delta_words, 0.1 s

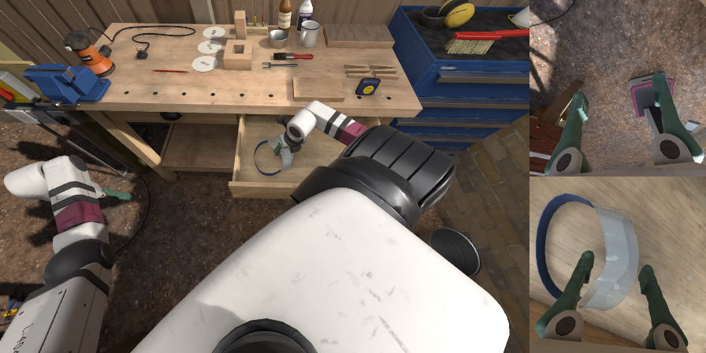R 90 605 425, -9 96 27, 95 0 30, 72. L -505 564 165, 0 100 0, 73 0 69, 100. Camera 1383, 0 90 44, 100 0 0

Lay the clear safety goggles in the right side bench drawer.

R right 2 up 33 near 6 tipnear 1 L right 0
